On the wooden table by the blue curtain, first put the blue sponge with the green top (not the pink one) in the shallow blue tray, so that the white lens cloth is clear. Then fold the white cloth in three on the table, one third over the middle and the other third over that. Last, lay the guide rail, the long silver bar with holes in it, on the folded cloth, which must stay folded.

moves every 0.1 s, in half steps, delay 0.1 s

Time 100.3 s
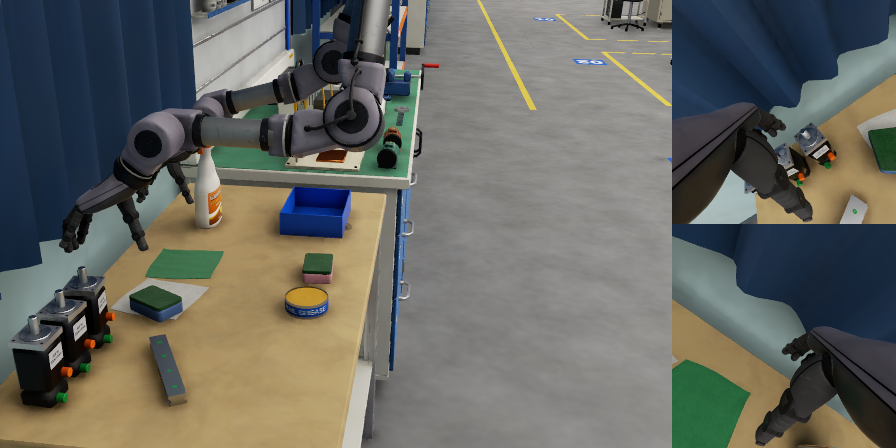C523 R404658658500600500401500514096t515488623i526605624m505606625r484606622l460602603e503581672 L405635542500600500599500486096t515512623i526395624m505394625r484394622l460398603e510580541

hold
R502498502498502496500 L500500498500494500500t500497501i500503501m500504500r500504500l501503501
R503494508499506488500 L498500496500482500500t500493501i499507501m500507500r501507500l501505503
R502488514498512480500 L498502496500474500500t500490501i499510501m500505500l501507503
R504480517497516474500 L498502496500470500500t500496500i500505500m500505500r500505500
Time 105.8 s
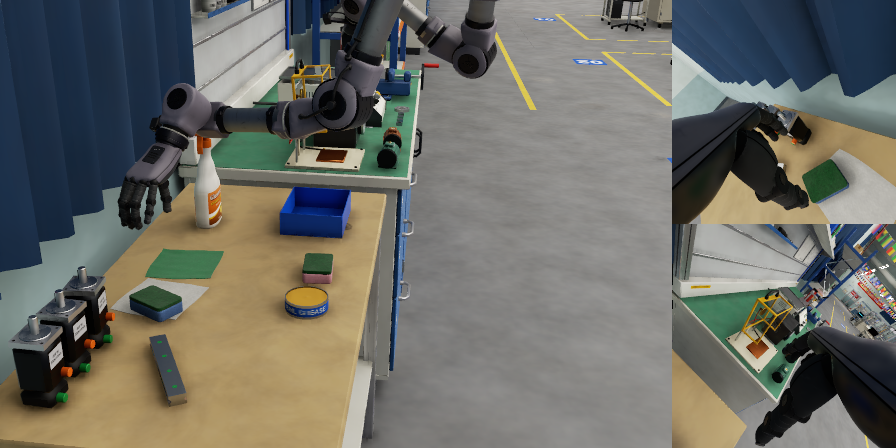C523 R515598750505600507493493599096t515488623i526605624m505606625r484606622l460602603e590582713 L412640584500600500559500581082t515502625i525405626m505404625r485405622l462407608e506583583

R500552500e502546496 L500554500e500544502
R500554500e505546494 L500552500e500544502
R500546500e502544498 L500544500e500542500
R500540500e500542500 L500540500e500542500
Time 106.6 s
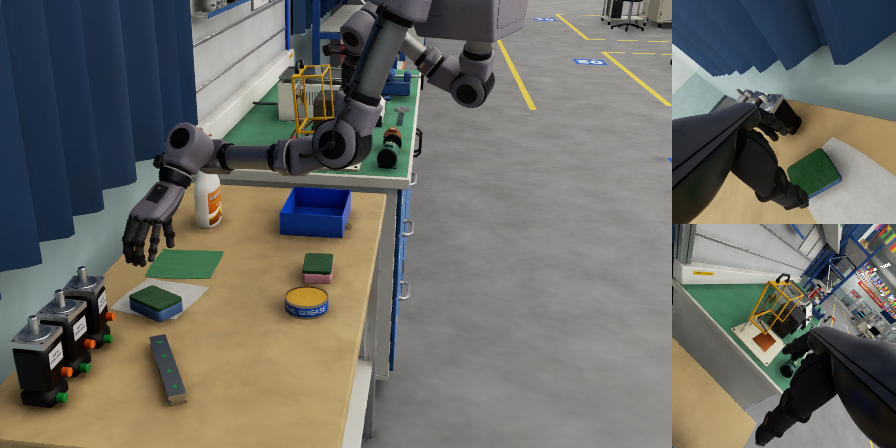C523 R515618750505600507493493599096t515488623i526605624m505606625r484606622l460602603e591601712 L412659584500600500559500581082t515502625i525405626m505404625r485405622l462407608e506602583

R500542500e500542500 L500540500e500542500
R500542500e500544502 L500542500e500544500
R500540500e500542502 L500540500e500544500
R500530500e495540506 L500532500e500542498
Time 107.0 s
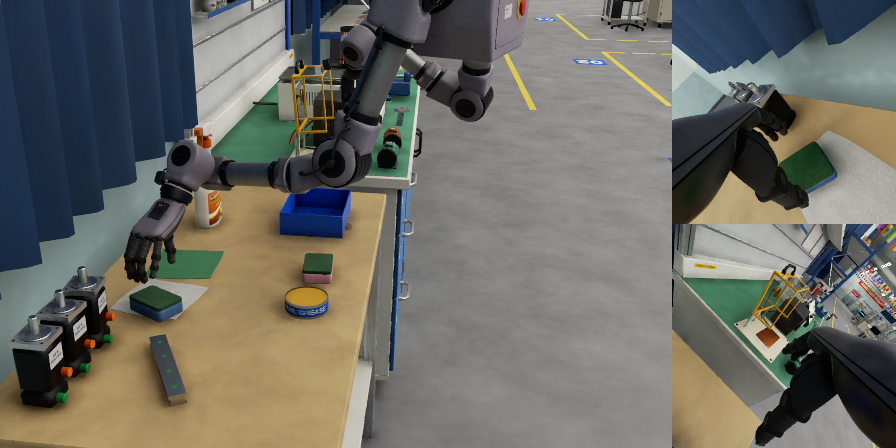C523 R515626750505600507493493600096t515488623i526605624m505606625r484606622l460602603e591610712 L412668584500600500559500581082t515502625i525405626m505404625r485405622l462407608e506611583

R500518500e495528506 L500518500e500530498
hold
hold
hold
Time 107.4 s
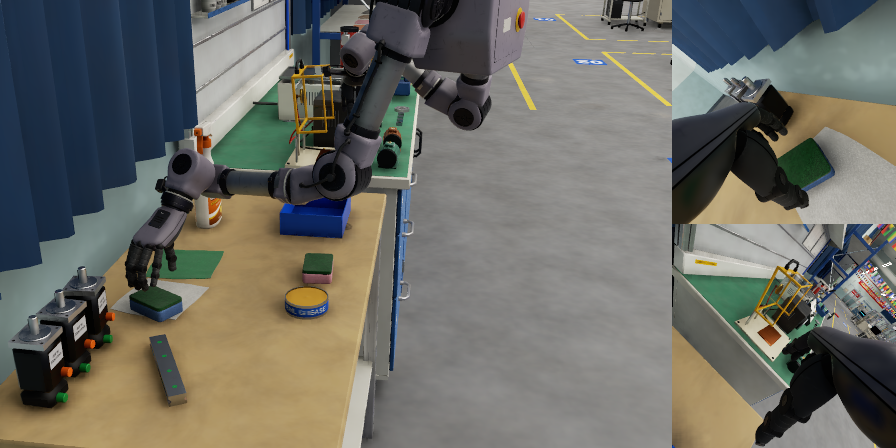C523 R515629750505600507493493599096t515488623i526605624m505606625r484606622l460602603e590616713 L412671584500600500559500581082t515502625i525405626m505404625r485405622l462407608e506617583

hold
hold
L498522498
L494544495500502500500
L496552496
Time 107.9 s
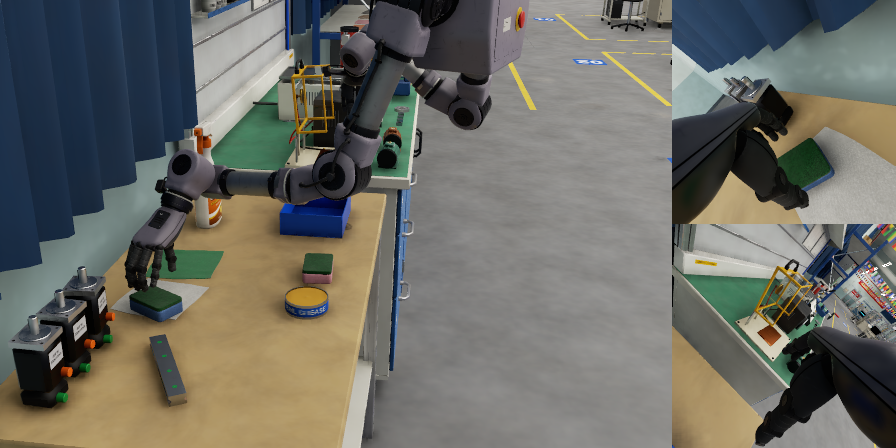C523 R515630750505600507493493599096t515488623i526605624m505606625r484606622l460602603e590615713 L412673584500600500559500581082t515502625i525405626m505404625r485405622l462407608e506617583

L498546498
L500542500
L500538500
L500522500
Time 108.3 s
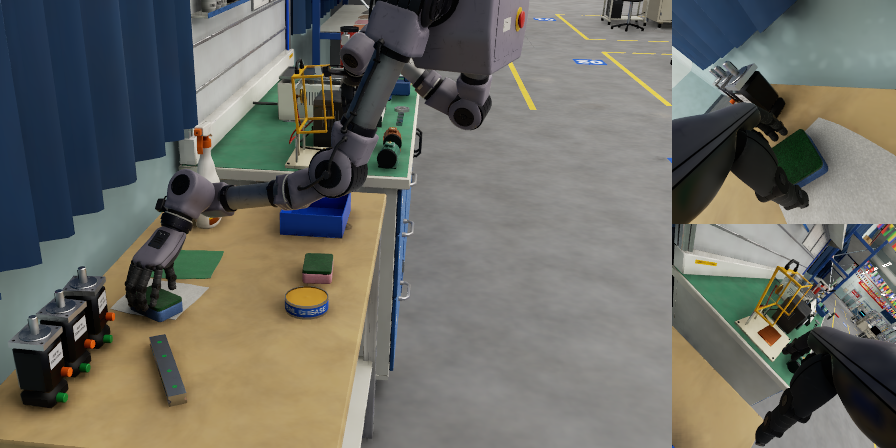C523 R515630750505600507493493599096t515488623i526605624m505606625r484606622l460602603e590616713 L412683583500600499560500580082t515502625i525405626m505404625r485405622l462407608e504616585

hold
hold
hold
Lt500498500i500502500m500504500r500504500l501504501
Lt500494500i499506500m500507500r501507500l501507502
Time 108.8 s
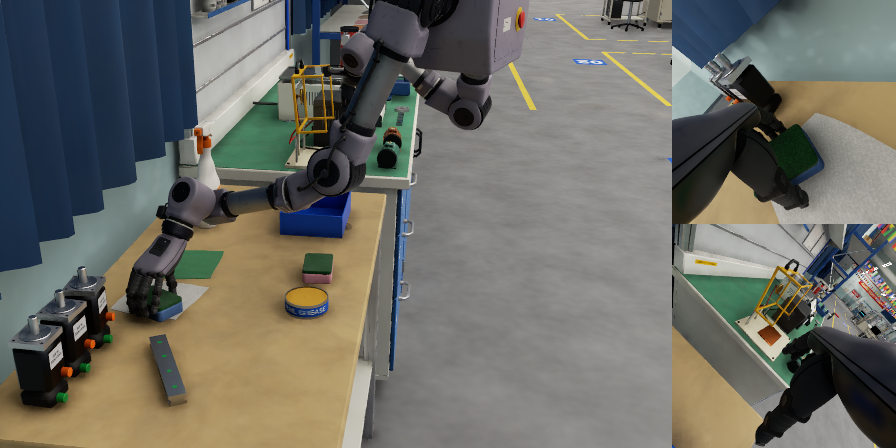C523 R515630750505600507493493599096t515488623i526605624m505606625r484606622l460602603e590616713 L412686583500600500560500580081t515501625i525406626m505405625r485406622l463409608e504616585

Lt500491500i499509500m500510500r501510500l502509501
Lt500490500i499510500m500510500r501510500l502507500
Lt500490500i499510500m500511500r501510500l501506499
Lt500491500i500504500m500505500r500505500l500501499
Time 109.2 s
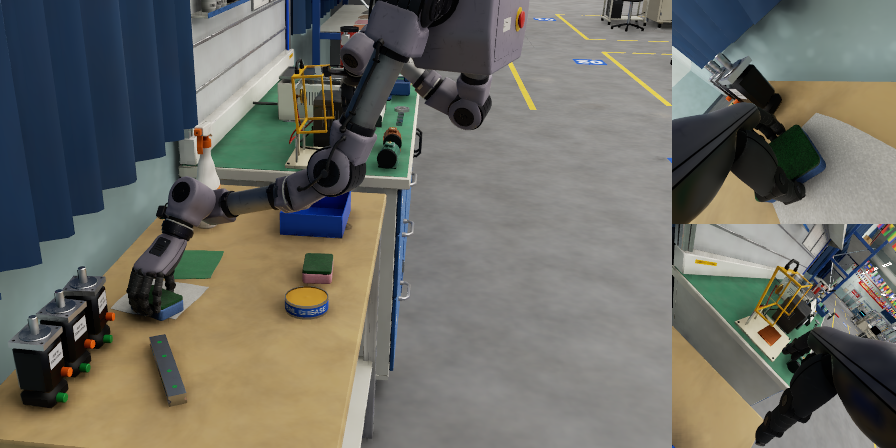C523 R515630750505600507493493599096t515488623i526605624m505606625r484606622l460602603e590616713 L412686583500600500560500580060t515492625i524417626m505417625r486418622l465421610e504616585

Li500504500m500505500r500504500l500501500
Lt500497500i500504500l500501500
Lt500502500
Lt500494499r500504500l501503500
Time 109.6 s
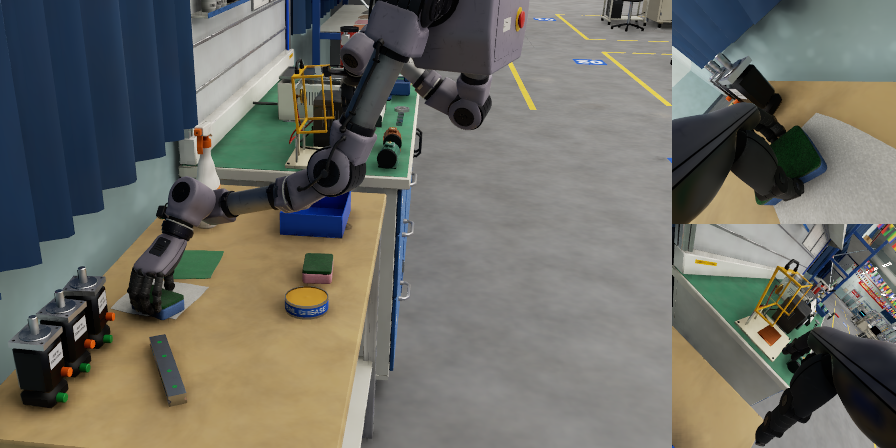C523 R515630750505600507493493599096t515488623i526605624m505606625r484606622l460602603e590616713 L412686583500600500560500580055t515490625i524419626m505420626r486420622l465422610e504616585

Lt501479498i499509499m500505499r500504500
Lt502466493i499515497m500508498
Lt502465491i499518496m500511497r500506500l501504500
Lt501477494i499514497m500510498r501508500l501506500
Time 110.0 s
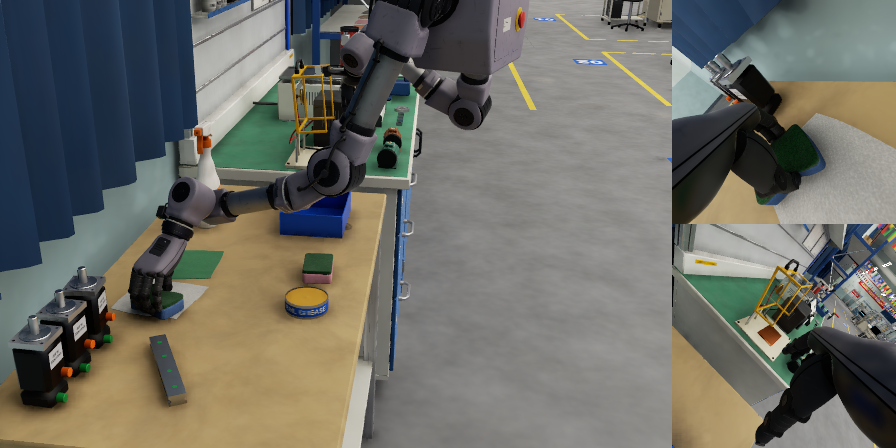C523 R515630750505600507493493599096t515488623i526605624m505606625r484606622l460602603e590616713 L412686583500600500560500580036t516476623i523426625m505424625r487423622l466424610e504616585

Lt500490498i499509499m500508499r501509500l502507500
Lt500496500i500506500m500505500r501508499l501506500
Lt500498500i500504500r501507499l501505500
Lt499497500m500503500r501506499l501504500
